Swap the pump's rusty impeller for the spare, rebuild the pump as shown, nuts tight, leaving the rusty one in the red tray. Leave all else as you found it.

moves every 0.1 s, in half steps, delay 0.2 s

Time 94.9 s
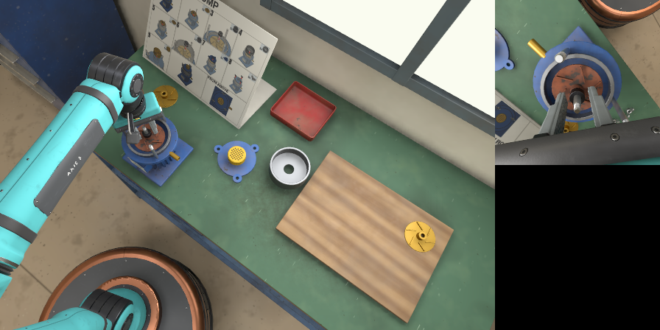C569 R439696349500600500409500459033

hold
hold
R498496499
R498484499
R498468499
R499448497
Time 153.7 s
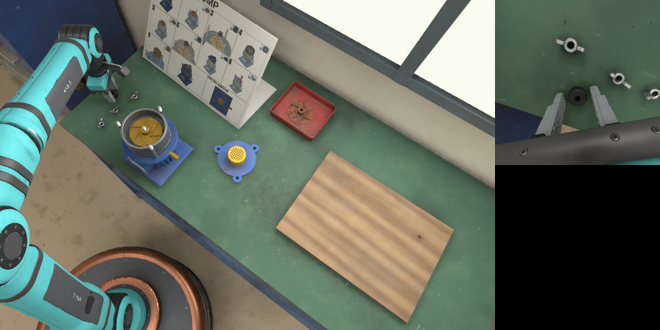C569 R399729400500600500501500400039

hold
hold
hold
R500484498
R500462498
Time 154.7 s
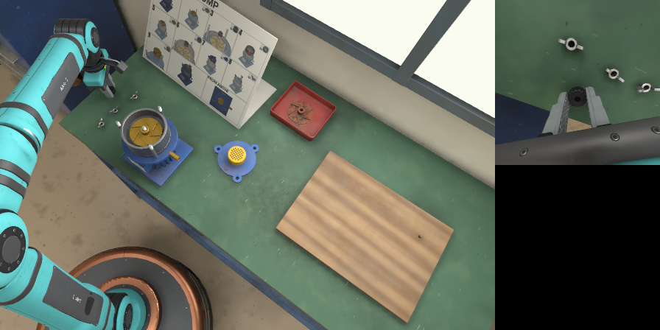C569 R399724400500600500501500400027

hold
R502466494500496500500
R508434488500492500500
R518400474500488500500
R531386459500484500500
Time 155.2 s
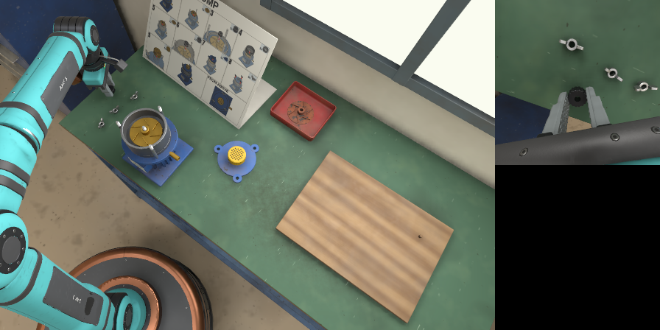C569 R399721400500600500502500400027

R547386442500484500500
R559392428500484500500
R568406416500484500500
R573416408500482498500
R578428402498482498500
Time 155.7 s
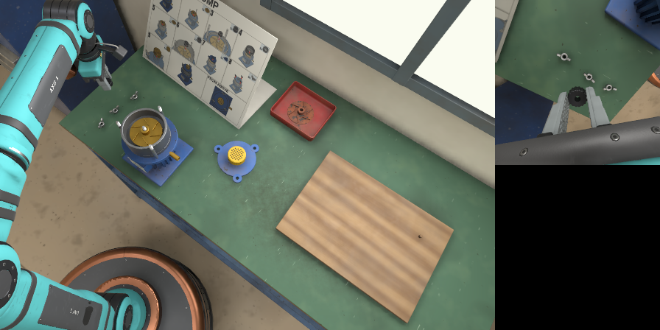C569 R408698388499600501513501401027

R582438396498482498500
R583448394498484500500
R585454391500484500500
R586458391500484500500
R584464392499482498500
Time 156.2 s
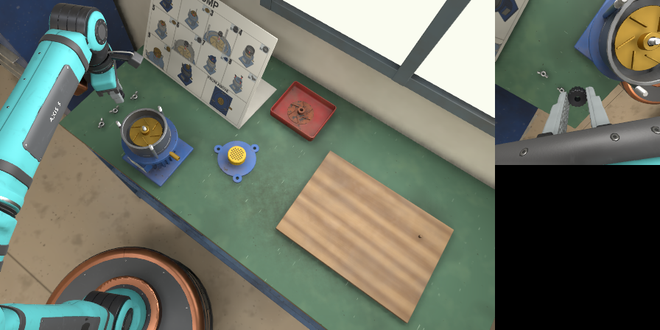C569 R424686368499600501525501403027

R576472403499484498500
R563478419499488497500
R542486447
R523492472498496499500
hold
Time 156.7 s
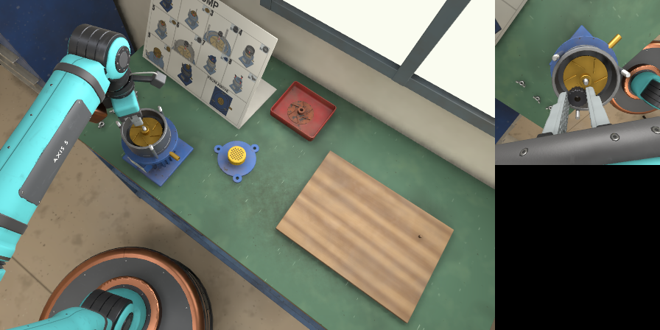C569 R438681351500600501535501406027

R501498496
hold
hold
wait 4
R499520497
R497540497
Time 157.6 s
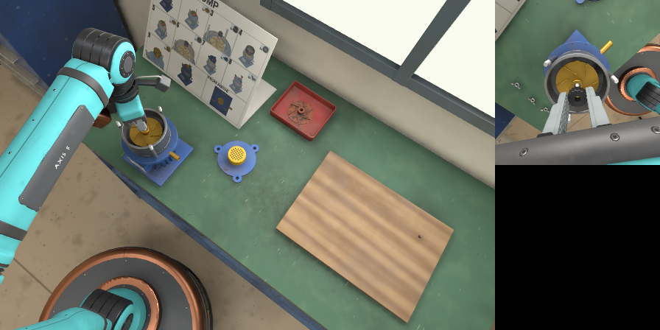C569 R440680349500600500536500407027

R496546499
R498538499500508500500
R498522499502546501500
R499512497502590501500
R499502497500624500500
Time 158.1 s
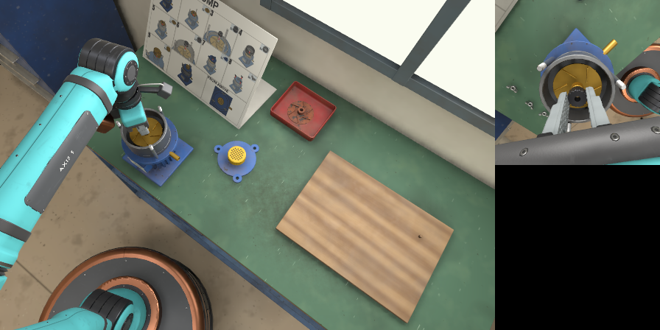C569 R439687349500600500534500406027

R498502498500640500500
R498502498500646500500
R500502498500642500500
R499502498500604500500
hold
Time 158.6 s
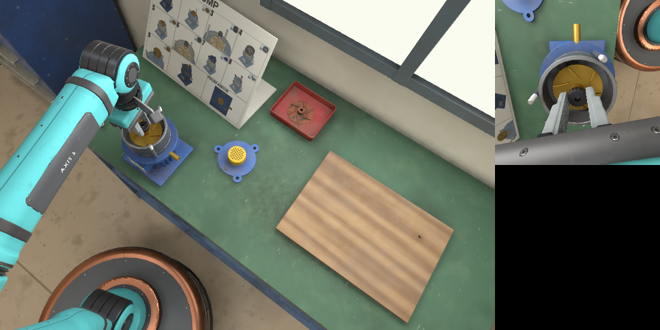C569 R440688349500600500442500418027

hold
hold
hold
hold
R498502499500500500515
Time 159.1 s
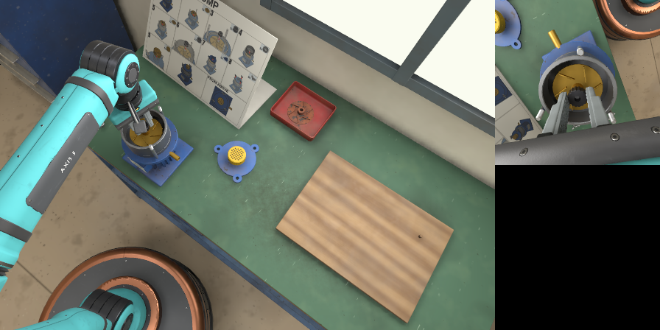C569 R439688349500600500424500435027

R498502499500500500509
hold
hold
R490496505
R477498525
R469498534
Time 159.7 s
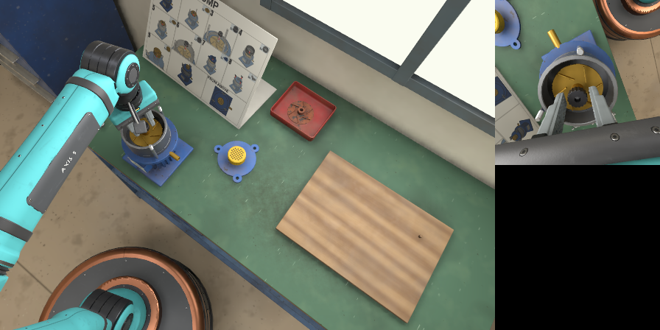C569 R439688349500600500424500436036

R473498529
R484498516
hold
hold
R498498499500500500465
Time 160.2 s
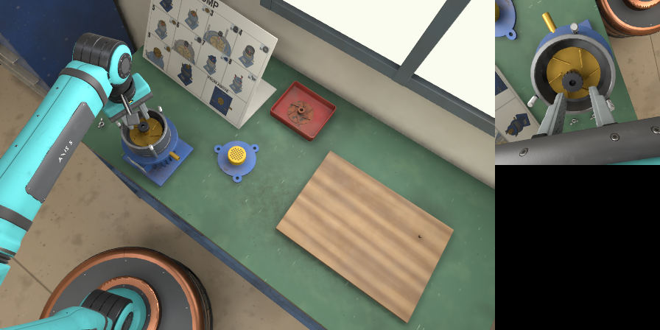C569 R435688354500600500424500435036

hold
hold
hold
hold
R504498495
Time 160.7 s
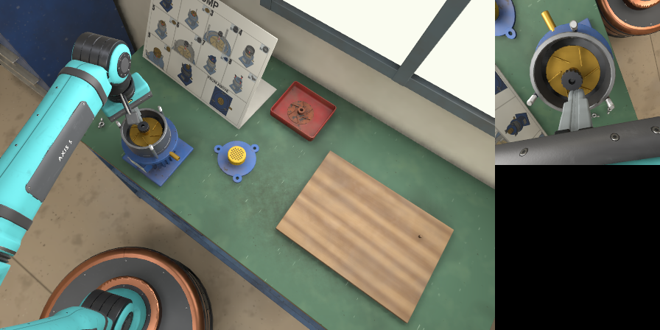C569 R435688354500600500424500435000

R508498494
R517498499
R523498507
R530498507
R536498501
R534498487
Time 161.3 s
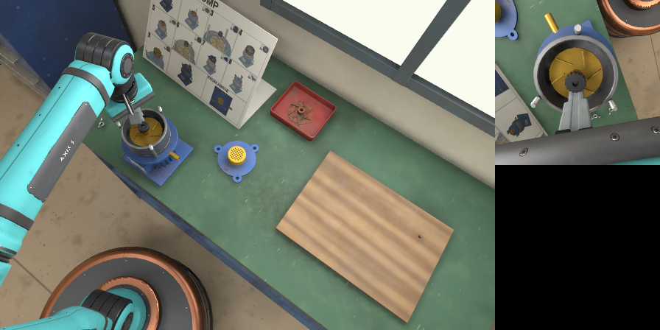C569 R437688354500600500424500436000

R532498475
R530498465
R524498462
R515498460
R505498460500500500500
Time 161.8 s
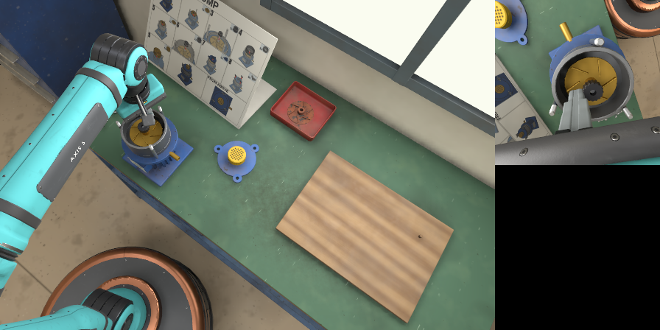C569 R444689353500600500424500436000

R490498463
R477498465
R469498469
R465498473
R463498482
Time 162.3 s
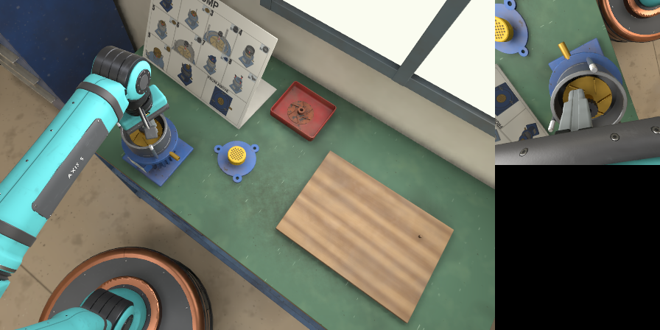C569 R445689346500600501423501436000

R461498493
R462498508
R465498520
R468498528
R474496531
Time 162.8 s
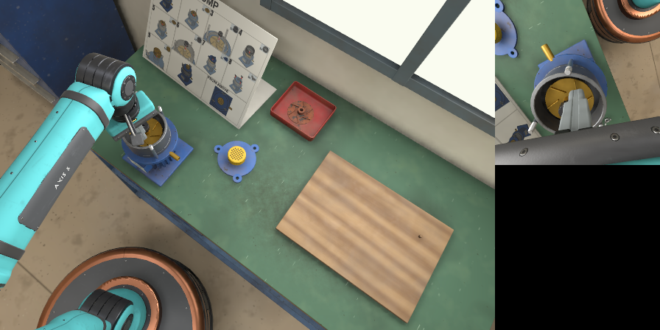C569 R437689343500600500423500436000

R483496533
R493498536
R507496535
R520496532
R529496527
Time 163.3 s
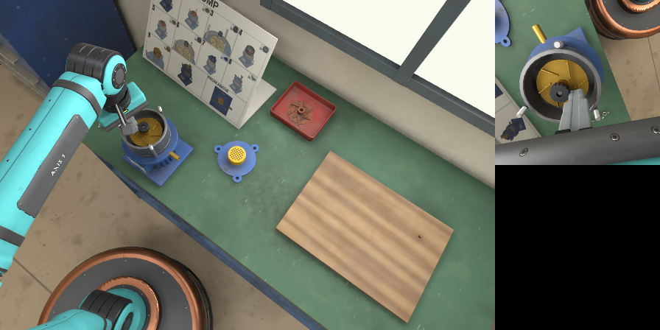C569 R433689350500600500423500436000

R532498521
R537498512
R537498502
R536498488
R533498476
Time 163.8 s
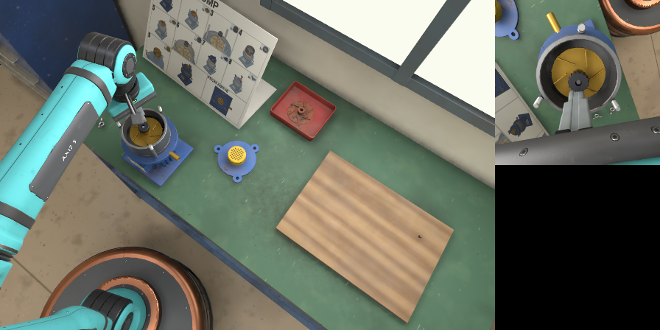C569 R438689355500600500423500436000

R531498466
R524498462
R515498460
R505498460
R491498461
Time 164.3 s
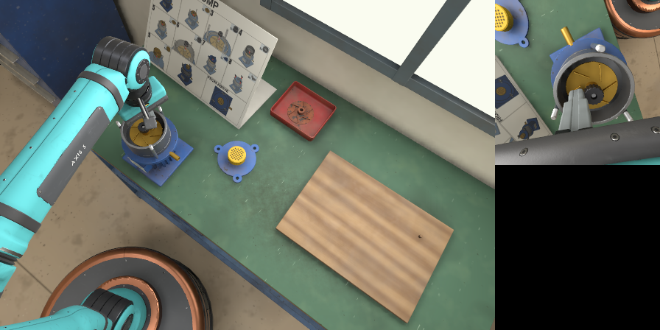C569 R445689352500600501423501436000

R477498465
R469498469
R469498474
R474498481
hold
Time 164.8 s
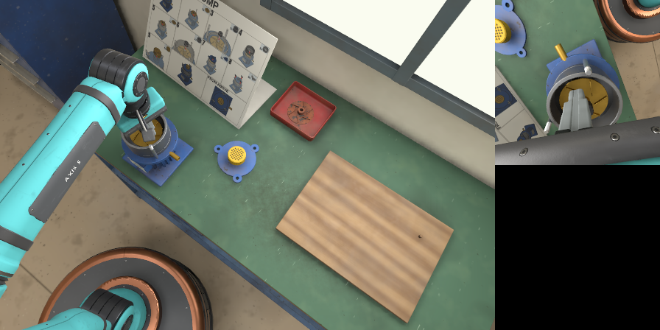C569 R443689344500600500423501436000

hold
hold
hold
R487498500
R475498502
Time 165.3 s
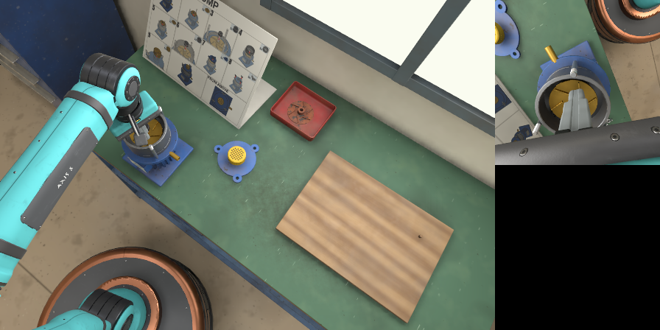C569 R441689343500600500423500436000

R467498511
R466498521
R470498530
R476498532
R482498534
